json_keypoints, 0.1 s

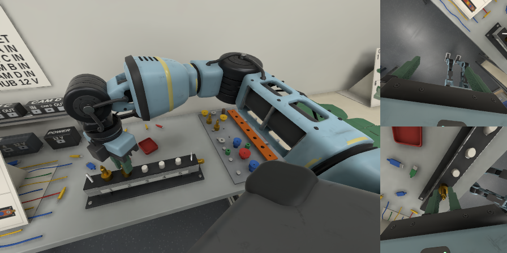R 488 -69 101, -1 0 -100, -92 -39 1, 22. L 399 290 291, 0 0 -100, 0 -100 0, 110. Base. Head -40 40. Camera 190 -55 441, 59 -49 -64, -64 -77 0
{"right": {"points": [489.0, -68.2, 220.5, 507.0, -60.4, 100.4, 468.9, -76.8, 100.7]}, "left": {"points": [399.3, 290.2, 411.4, 399.4, 225.1, 291.4, 399.2, 355.1, 291.3]}, "base": [0.0, 0.0, 0.000], "head": [-0.696, 0.698]}

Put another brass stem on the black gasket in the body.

{"right": {"points": [489.2, -71.1, 250.5, 507.3, -63.3, 130.4, 469.1, -79.6, 130.7]}, "left": {"points": [399.2, 290.2, 411.4, 399.4, 225.1, 291.5, 399.2, 355.1, 291.4]}, "base": [0.0, 0.1, 0.000]}
